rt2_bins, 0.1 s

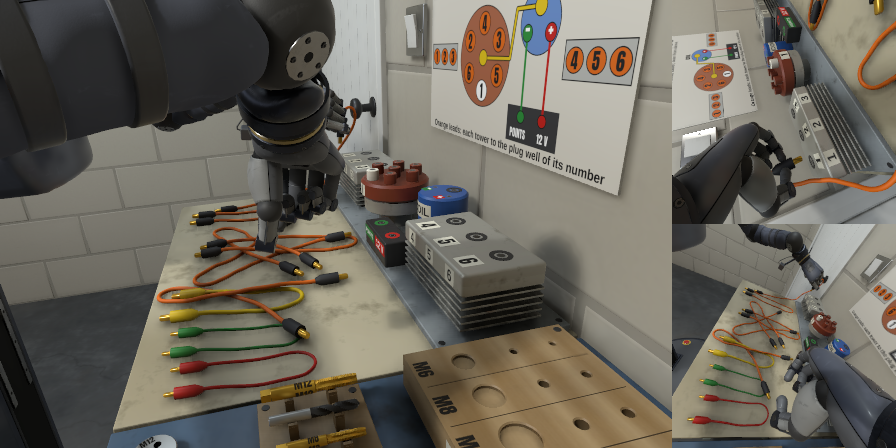R 390 -309 144, -16 6 -98, 34 94 0, 11, tips 17 28 106, 17 66 108, 6 43 74, -10 40 66, -21 39 59. L 587 237 145, 77 36 -53, -43 91 0, 3, tips 18 -33 107, 19 -58 108, 7 -45 62, -10 -43 56, -22 -42 51. Base. Camera 372 -721 321, 18 91 -37, 98 -21 -6

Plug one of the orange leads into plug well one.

0 128 128 128 128 128 128 224 128 128 128 128 128 128 128 128 128 128 128 128 128 128 128 140 130 127 130 125 128 255 128 128 128 128 128 128 128 128 128 128 128 128 128 128 128 128 128 128
